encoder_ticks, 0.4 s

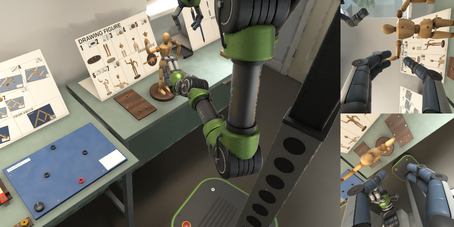R joints 1 9 132 32 -111 148, 463 -176 370, -2 -1 -100, -64 -77 3, 42, tips 0 -30 145, 12 29 147, -12 29 147. L joints -39 -25 113 -21 -36 18, 453 -23 267, 87 -49 9, 13 5 -99, 25, tips 0 22 146, 12 -21 146, -12 -21 147. Torso joints 740. Base. Camera -132 820 990, 39 -60 -70, -81 -59 6
2060,2146,3546,2408,788,3736,42,0,-30,145,12,29,147,-12,29,147,1602,1766,3334,1813,1644,2256,25,0,22,146,12,-21,146,-12,-21,147,740,0,0,2048

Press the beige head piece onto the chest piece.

done
